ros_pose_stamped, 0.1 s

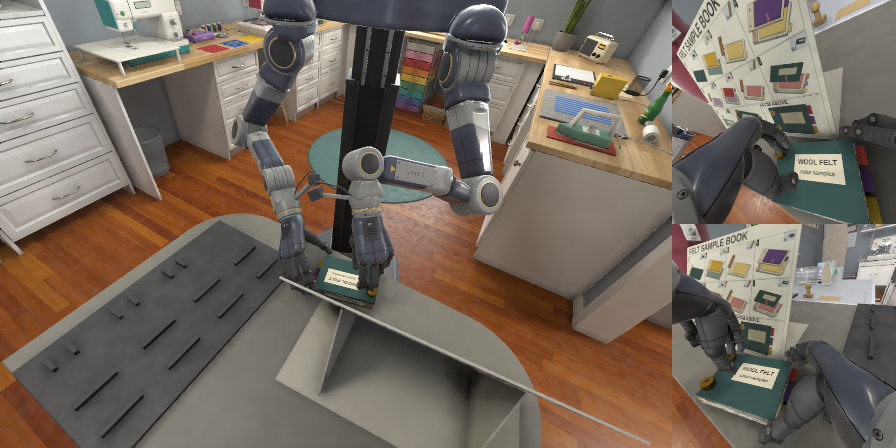R 443 -57 32, 16 68 -72, 99 -14 9, 96, tips 15 -16 121, 21 109 123, 4 110 124, -13 110 120, -28 108 99. L 467 32 64, 0 0 -100, -93 -38 0, 36, tips 15 -22 124, 24 -73 125, 6 -73 125, -10 -40 66, -21 -39 60. Base. Camera 883 -4 597, -73 -5 -69, -14 99 7
right_pose: {position: {x: 0.4429, y: -0.0571, z: 0.0321}, orientation: {x: -0.688, y: -0.620, z: -0.309, w: 0.215}}
right_gripper: {position: 0.0960}
right_thumb: {thumb_x: 0.0149, thumb_y: -0.0158, thumb_z: 0.1209}
right_index: {index_x: 0.0209, index_y: 0.1093, index_z: 0.1226}
right_middle: {middle_x: 0.0036, middle_y: 0.1100, middle_z: 0.1238}
right_ring: {ring_x: -0.0126, ring_y: 0.1100, ring_z: 0.1197}
right_little: {little_x: -0.0282, little_y: 0.1081, little_z: 0.0995}
left_pose: {position: {x: 0.4672, y: 0.0316, z: 0.0638}, orientation: {x: -0.831, y: 0.557, z: 0.000, w: 0.001}}
left_gripper: {position: 0.0360}
left_thumb: {thumb_x: 0.0152, thumb_y: -0.0216, thumb_z: 0.1241}
left_index: {index_x: 0.0236, index_y: -0.0726, index_z: 0.1252}
left_middle: {middle_x: 0.0058, middle_y: -0.0726, middle_z: 0.1253}
left_ring: {ring_x: -0.0099, ring_y: -0.0402, ring_z: 0.0660}
left_little: {little_x: -0.0209, little_y: -0.0387, little_z: 0.0601}
base: {forward: 0.0000, left: 0.0000, turn_left: 0.000}

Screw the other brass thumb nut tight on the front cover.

right_pose: {position: {x: 0.4438, y: -0.0482, z: 0.0322}, orientation: {x: -0.688, y: -0.621, z: -0.309, w: 0.214}}
right_thumb: {thumb_x: 0.0150, thumb_y: -0.0159, thumb_z: 0.1209}
right_index: {index_x: 0.0208, index_y: 0.1094, index_z: 0.1225}
right_middle: {middle_x: 0.0036, middle_y: 0.1102, middle_z: 0.1237}
right_ring: {ring_x: -0.0126, ring_y: 0.1099, ring_z: 0.1199}
right_little: {little_x: -0.0281, little_y: 0.1081, little_z: 0.0994}
left_pose: {position: {x: 0.4676, y: 0.0317, z: 0.0641}, orientation: {x: -0.831, y: 0.557, z: 0.000, w: 0.001}}
left_gripper: {position: 0.0358}
left_thumb: {thumb_x: 0.0154, thumb_y: -0.0214, thumb_z: 0.1241}
left_index: {index_x: 0.0237, index_y: -0.0720, index_z: 0.1251}
left_middle: {middle_x: 0.0056, middle_y: -0.0723, middle_z: 0.1253}
left_ring: {ring_x: -0.0102, ring_y: -0.0398, ring_z: 0.0657}
left_little: {little_x: -0.0208, little_y: -0.0386, little_z: 0.0600}
base: {forward: 0.0001, left: -0.0002, turn_left: 0.000}
